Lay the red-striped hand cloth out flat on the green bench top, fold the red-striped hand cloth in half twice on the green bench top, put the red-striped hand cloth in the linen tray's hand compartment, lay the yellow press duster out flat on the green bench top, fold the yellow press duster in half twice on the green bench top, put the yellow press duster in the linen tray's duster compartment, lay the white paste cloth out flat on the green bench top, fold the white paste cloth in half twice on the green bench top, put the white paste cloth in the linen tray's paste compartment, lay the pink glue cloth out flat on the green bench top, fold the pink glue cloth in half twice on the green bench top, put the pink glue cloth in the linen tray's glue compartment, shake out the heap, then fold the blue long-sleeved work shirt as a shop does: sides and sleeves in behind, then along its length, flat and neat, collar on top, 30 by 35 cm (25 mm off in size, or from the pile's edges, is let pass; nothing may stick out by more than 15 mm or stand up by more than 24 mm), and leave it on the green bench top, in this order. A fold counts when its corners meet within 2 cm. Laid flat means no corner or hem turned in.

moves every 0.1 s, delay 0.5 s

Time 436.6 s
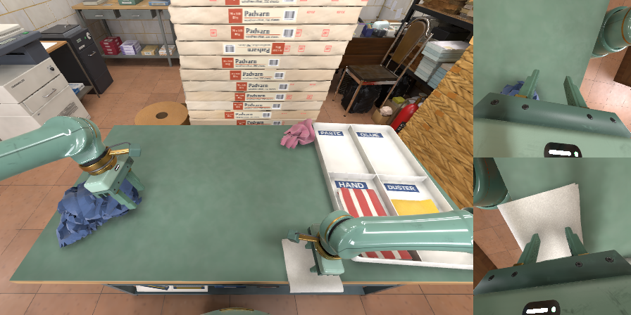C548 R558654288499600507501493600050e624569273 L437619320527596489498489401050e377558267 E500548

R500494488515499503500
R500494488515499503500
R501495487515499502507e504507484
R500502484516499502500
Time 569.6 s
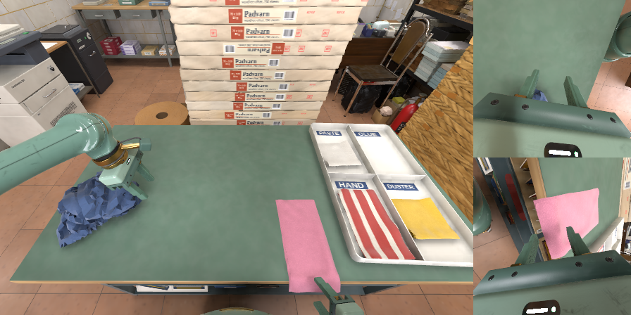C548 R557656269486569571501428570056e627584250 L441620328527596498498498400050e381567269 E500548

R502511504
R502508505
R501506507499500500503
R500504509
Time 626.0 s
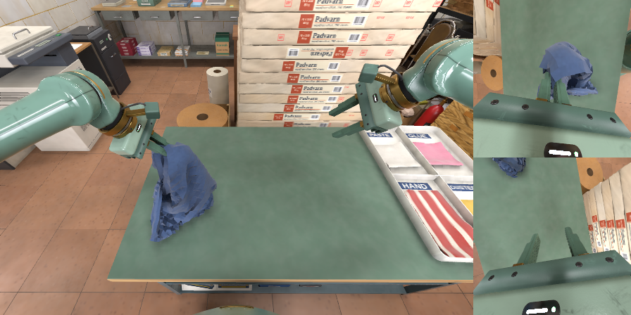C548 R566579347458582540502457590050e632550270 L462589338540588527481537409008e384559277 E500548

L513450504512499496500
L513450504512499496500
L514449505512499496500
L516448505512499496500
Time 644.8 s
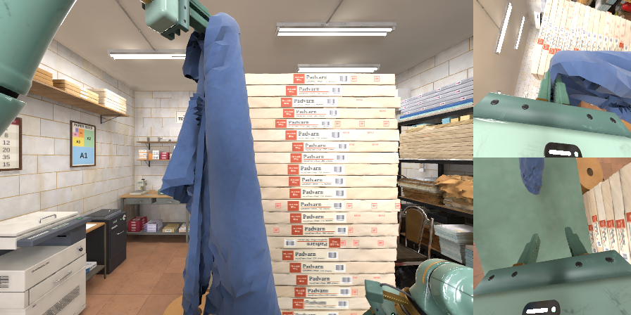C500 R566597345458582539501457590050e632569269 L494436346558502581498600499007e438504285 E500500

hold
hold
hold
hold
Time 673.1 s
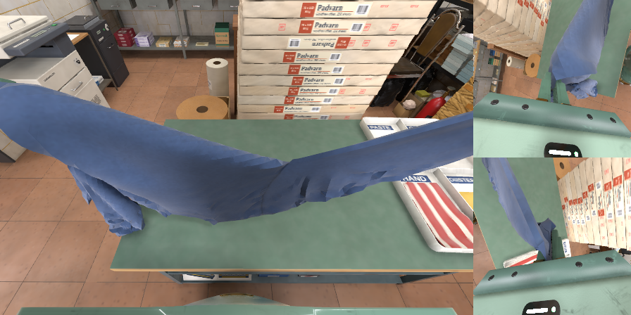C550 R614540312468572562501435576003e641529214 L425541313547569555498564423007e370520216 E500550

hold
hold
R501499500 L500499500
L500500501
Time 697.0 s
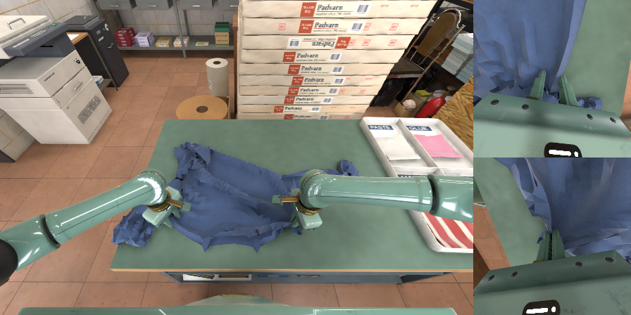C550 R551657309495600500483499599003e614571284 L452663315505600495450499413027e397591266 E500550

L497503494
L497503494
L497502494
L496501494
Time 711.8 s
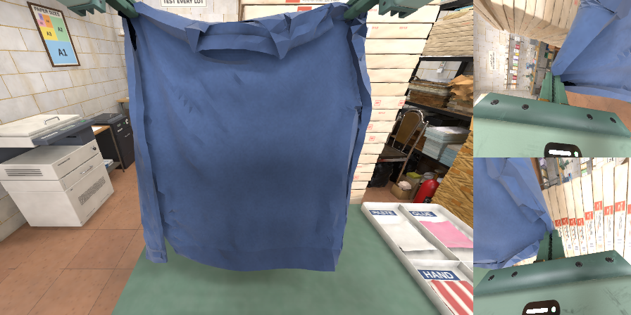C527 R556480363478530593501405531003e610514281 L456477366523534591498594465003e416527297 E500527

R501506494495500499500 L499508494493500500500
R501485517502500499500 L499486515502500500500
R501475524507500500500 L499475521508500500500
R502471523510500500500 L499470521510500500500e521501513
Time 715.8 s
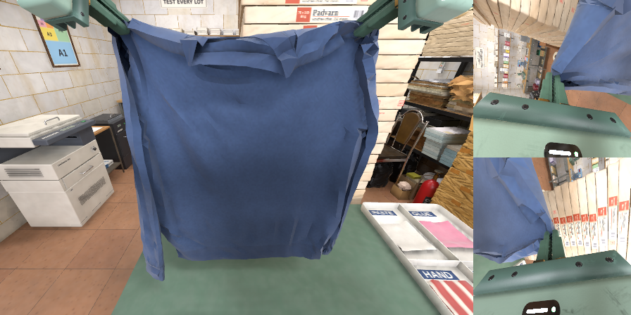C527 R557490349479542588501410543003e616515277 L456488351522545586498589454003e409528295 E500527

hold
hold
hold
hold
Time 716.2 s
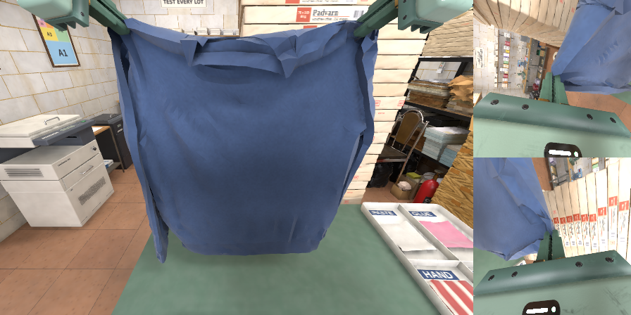C527 R557490349479542588501410543003e616515277 L456488351522545586498589454003e409528295 E500527

hold
hold
hold
hold
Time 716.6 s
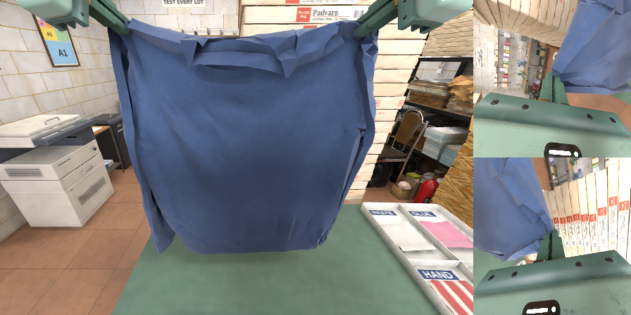C527 R557490349479542588501410543003e616515277 L456488351522545586498589454003e409528295 E500527

hold
hold
hold
hold
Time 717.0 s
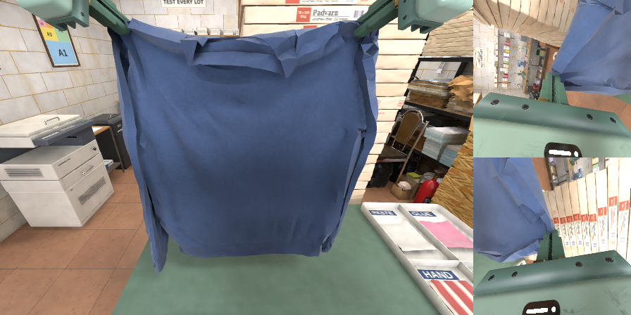C527 R557490349479542588501410543003e616515277 L456488351522545586498589454003e409528295 E500527

hold
hold
B500499500
B500491500
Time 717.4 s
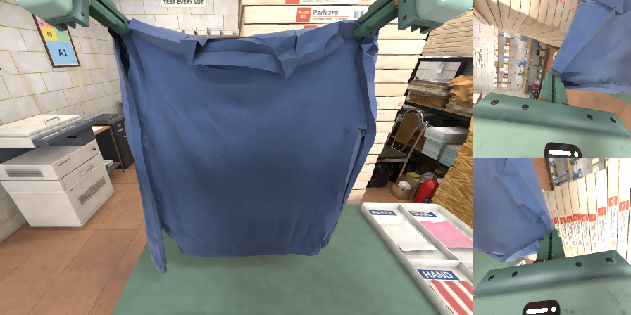C527 R557490349479542588501410543003e616515277 L456488351522545586498589454003e409528295 E500527

B500479500
B500470500
B500466500
B500470500
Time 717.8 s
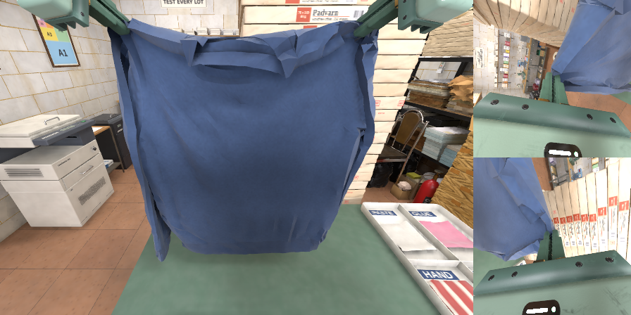C527 R557490349479542588501410543003e617515277 L456488351522545586498589454003e409528295 E500527

L497499499 B500481500
hold
hold
hold
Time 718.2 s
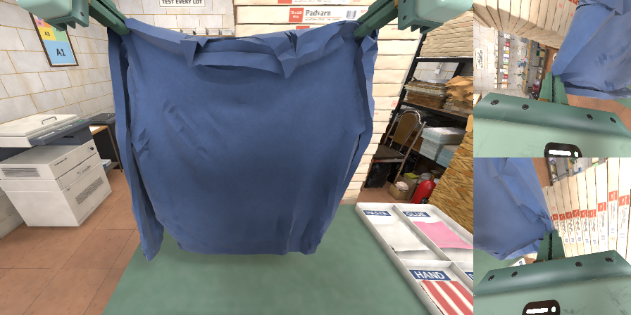C527 R557490349479542588501410543003e615515277 L456488351522545586498589454003e407528295 E500527

R502499499
hold
hold
hold
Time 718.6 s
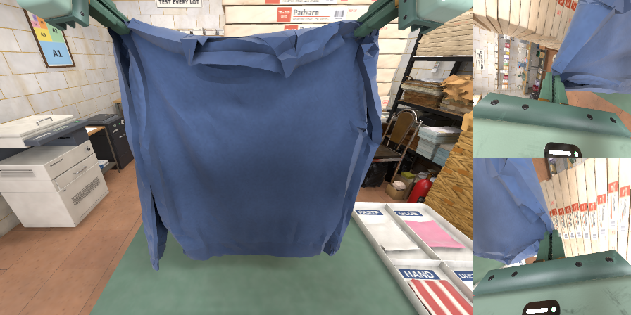C527 R557491349478542588501410543003e616515277 L456488351522545586498589454003e408528295 E500527

hold
hold
hold
hold
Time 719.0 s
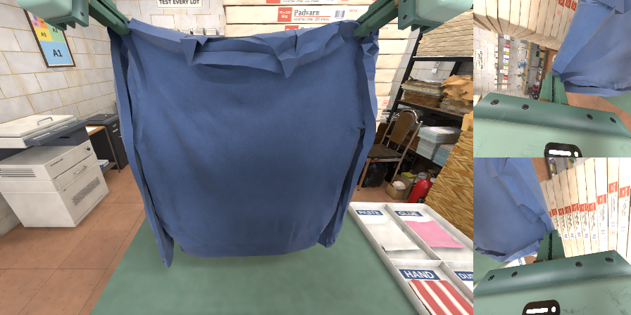C527 R557490349479542588501410543003e616515277 L456488351522545586498589454003e408528295 E500527

hold
hold
hold
hold
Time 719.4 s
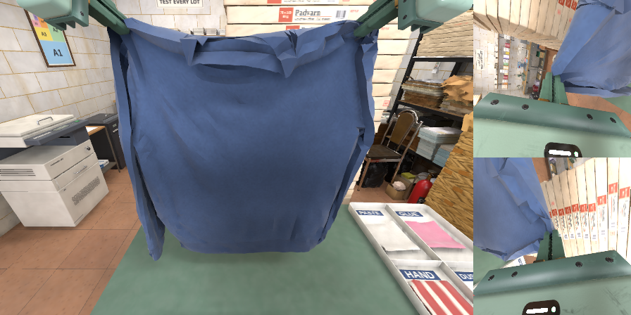C527 R557490349479542588501410543003e616515277 L456488351522545586498589454003e409528295 E500527

R504500506501500499500 L507501492498499496500
R508501514502501498500 L513503484495498492500
R510502517502501498500 L516503481494498490500
R511502516501500498500 L516501481493498490500
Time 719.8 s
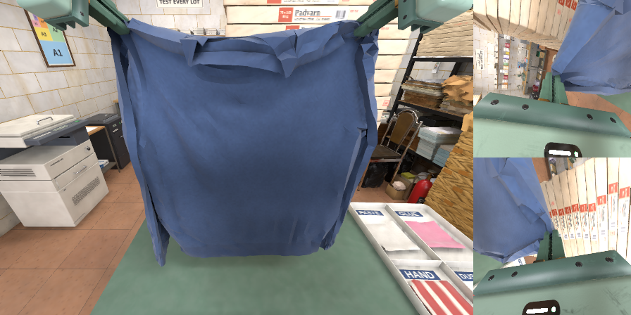C527 R557490349479542588501410543003e616515277 L456488351522545586498589454003e409528295 E500527

R510501516501500498500 L516501480493498490500
R510502516502501498500 L515500480493498490500
R509502516502501497500 L515501480493498490500
R509501517502501497500 L516501481494498490500
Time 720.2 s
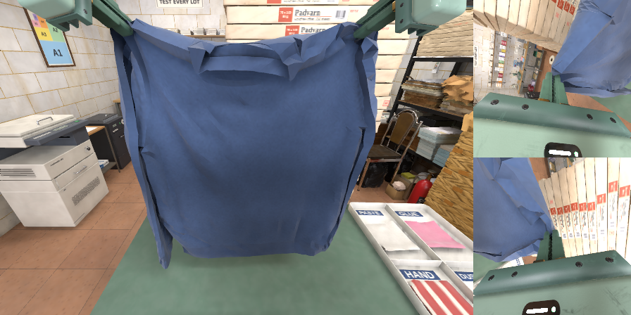C527 R559491353480541589500409542003e616516278 L459489347524547585506587451003e408527294 E500527

R509501517 L516502481494498490500
R510501517502500498500 L516502481493498490500
R510500516502500496500 L521502481494499490500e505491498
R509500515502499495500 L526502481495500491500
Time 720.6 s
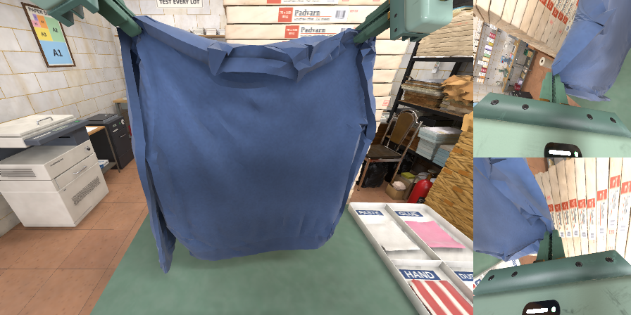C527 R563492360482540590497409541003e615519280 L466490339528551581520579443003e407521291 E500527

R508501515503499495500 L528501483495500492500
R509501515503499495500 L528500484494499492500
R509502515502499495500 L529501483494500492500
R508503516502499495500 L528501482495500492500e514492503
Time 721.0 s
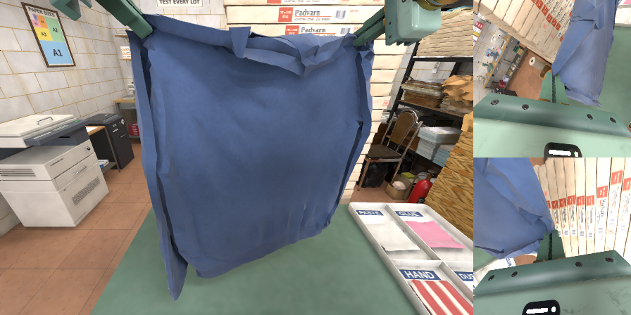C527 R567493368483540590494408539003e614520283 L473491332533554577533570437003e406516289 E500527

R507502517503499495500 L528502483495500492500
R508501516503499495500 L529502483495500492500
R509502515502499495500 L529502483495500492500
R508501514502499494500 L529501482495499492500
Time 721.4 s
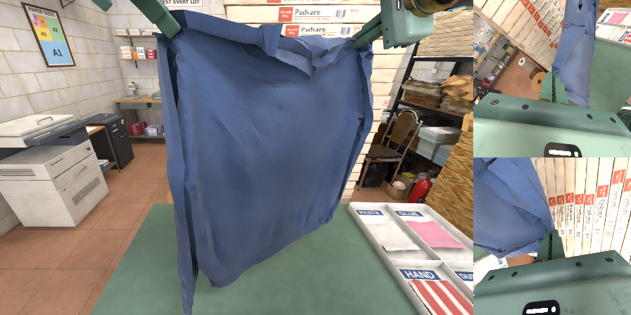C527 R571494375484538591486408537003e612521285 L485492325539556573542560432003e411511288 E500527

R506501512503500494500 L531502484495499492500
R504501510503500494500 L532502487495500492500e522497505
R503502510502500494500 L533502489495500492500
R503502510502500493500 L534502489495500492500
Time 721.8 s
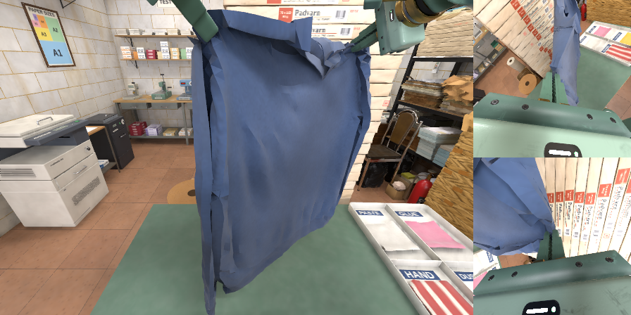C527 R574495382485537592479408534003e610523287 L497493318545556569548550428003e417508289 E500527

R502501510502500493500 L534501488495500491500
R502500509502500494500 L534500487496500491500
R502501509502500494500 L535500487496499492500e527498502
R504502510502500494500 L536501488495499492500
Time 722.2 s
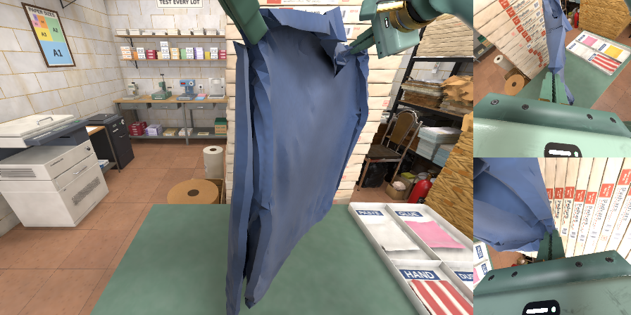C527 R577496388487536593471409531003e608523289 L511495313551556565554538425003e425504290 E500527

R504502510502499494500 L536502489495500492500
R503502509502499493500 L535502490495500492500
R500502507503500493500 L533503491495500492500
R498502504502500494500 L532504493495500492500
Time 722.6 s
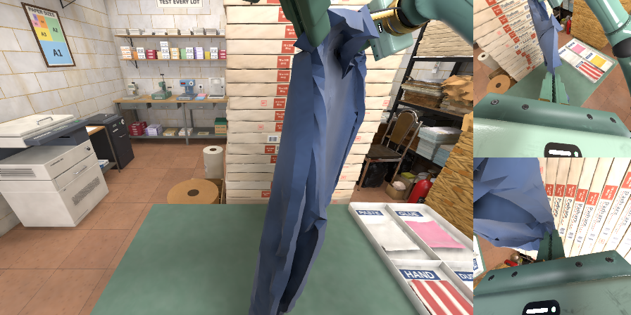C527 R578497393491535593462412529003e605523291 L527496308557554562559525424003e438502291 E500527

R498503503502500494500 L533503494495500492500
R498504502502500494500 L534502495495500492500e526508501
R498504502502500493500 L534503495495500492500
R498504503501500493500 L535503495495500492500
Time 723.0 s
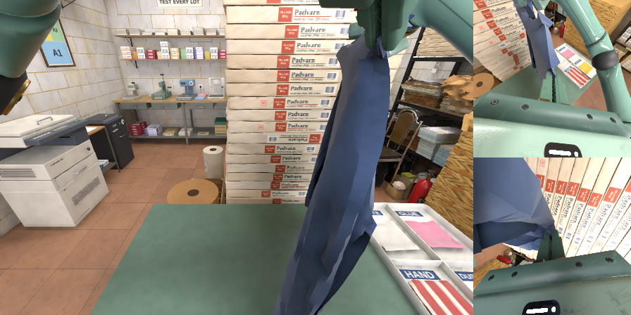C527 R579499397493533594454415526003e602524292 L542498304562553558562512423003e450502291 E500527

R498503503501500494500 L535504495495500492500
R498503503502500494500 L534504496495500492500
R498503503502500494500 L534504496494500491500e520503494
R498503503502500494500 L531503496495500492500e514496491
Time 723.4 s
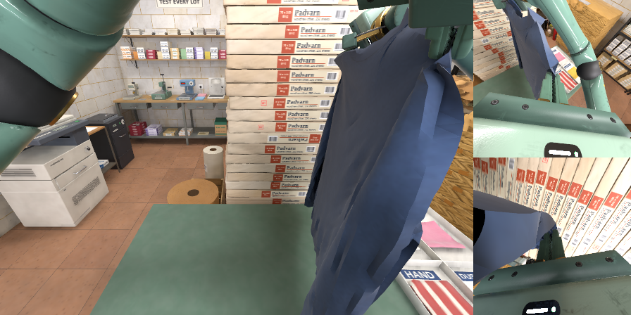C527 R578500398495532595447419525003e602525293 L555499302566551555563501423003e458504291 E500527

R498501502501500496500 L519500496497500495500
hold
L499498498500501499500
R499499500
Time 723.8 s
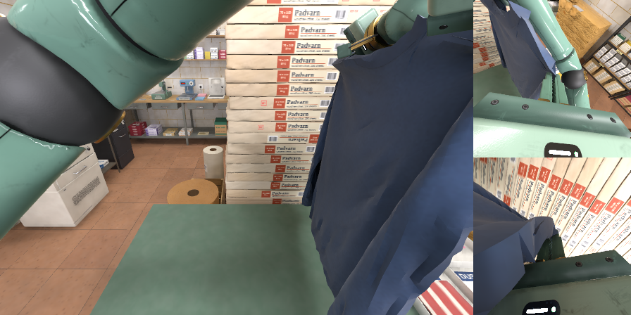C527 R578502399498531595440424523003e602526293 L570502301571548552564487424003e469507289 E500527

L499499499
E495502
E476514
E446532
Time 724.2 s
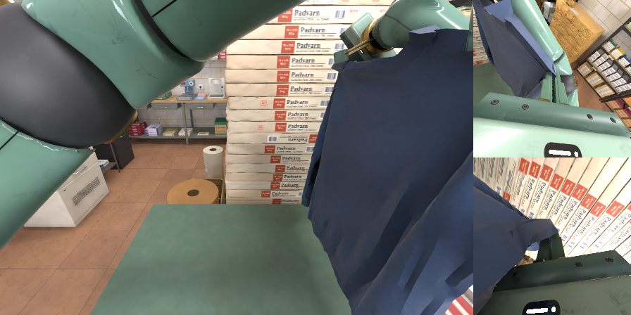C527 R577503400499530595436426523003e601526294 L577503300573546550563481425003e474505287 E500527

E420548
E411553
E425545
hold
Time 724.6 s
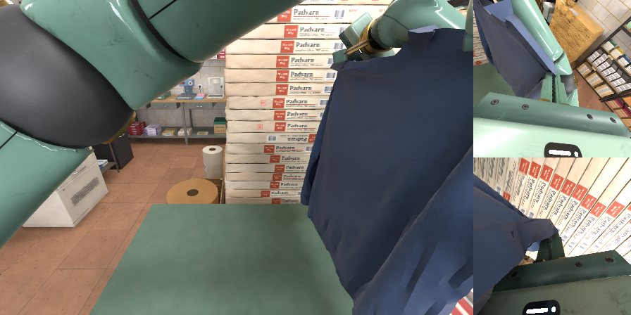C528 R573503402497530595436426521003e600526296 L575503302572546552565481426003e472505286 E499528

hold
hold
hold
hold
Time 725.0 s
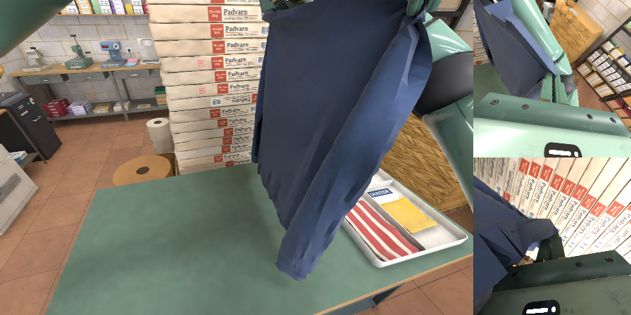C538 R519499415469530590432426502003e576522322 L550499320554546571583481448003e456501275 E482538

hold
hold
hold
hold
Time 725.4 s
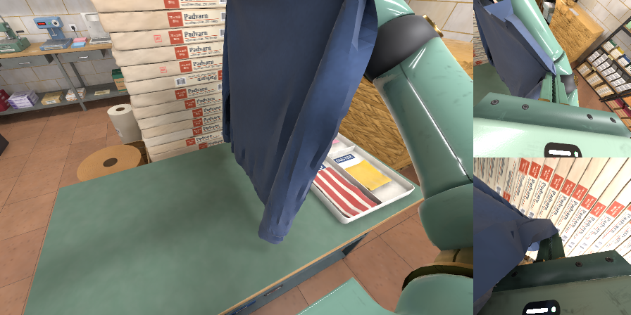C542 R498498416459530586433426494003e565520330 L539497325546545576589481458003e451500270 E475542

hold
hold
hold
hold
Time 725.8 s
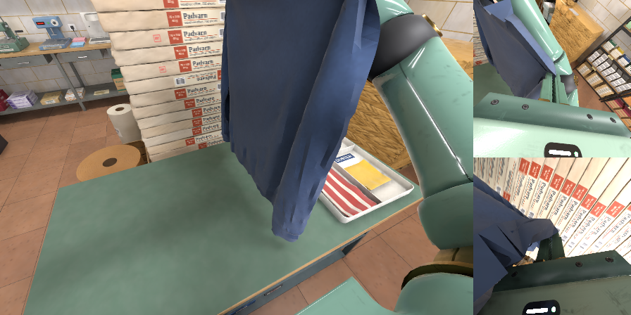C542 R497498416459530586433426494003e564520330 L539497325546545576589481458003e451500270 E475542

hold
hold
hold
hold
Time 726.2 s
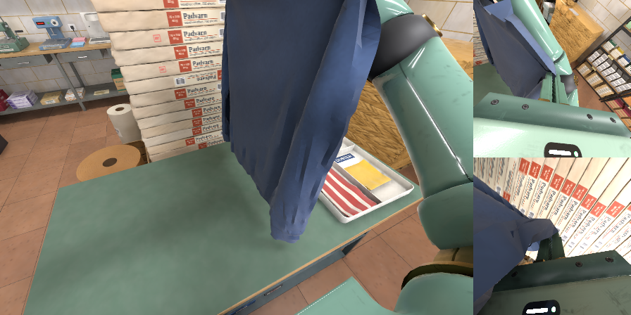C542 R497498416459530586433426494003e564520330 L539497325546546576589481458003e451500270 E475542

hold
hold
hold
hold
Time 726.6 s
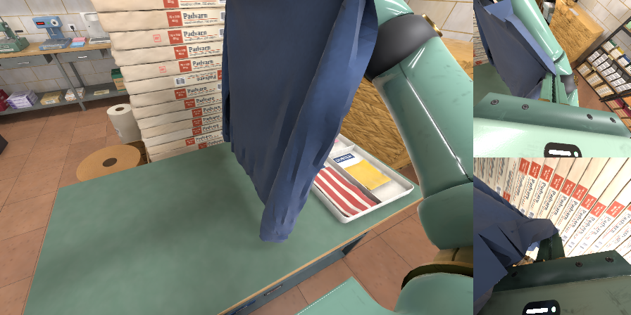C542 R497498416459530586433426494003e564520330 L539497325546546576589481458003e451500270 E475542

hold
hold
hold
hold
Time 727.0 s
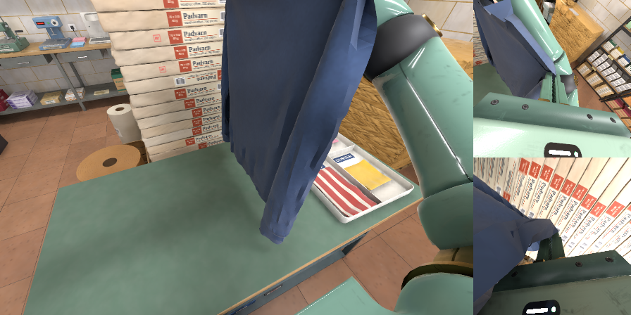C542 R497498416459530586433426494003e564520330 L539497325546545576589481458003e451500270 E475542

hold
hold
hold
hold
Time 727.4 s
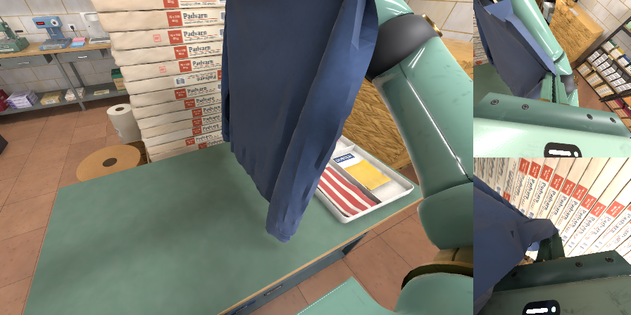C542 R497498416459530586433426494003e564520330 L539497325546546576589481458003e451500270 E475542

hold
hold
hold
hold
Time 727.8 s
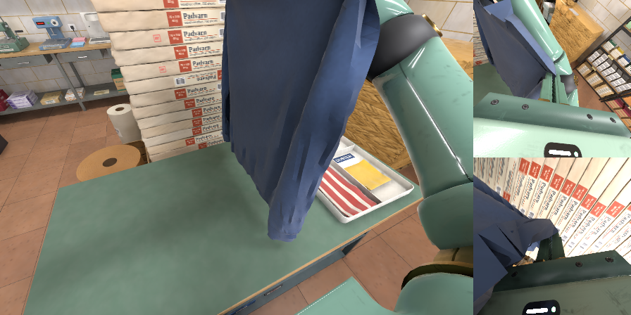C542 R497498416459530586433426494003e564520330 L539497325546546576589481458003e451500270 E475542

hold
hold
hold
hold
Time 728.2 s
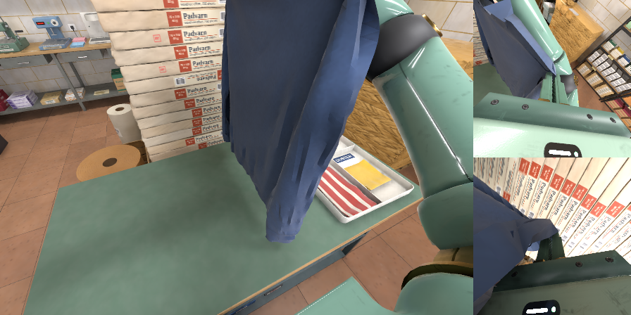C542 R497498416459530586433426494003e564520330 L539497325546546576589481458003e451500270 E475542

hold
hold
hold
hold
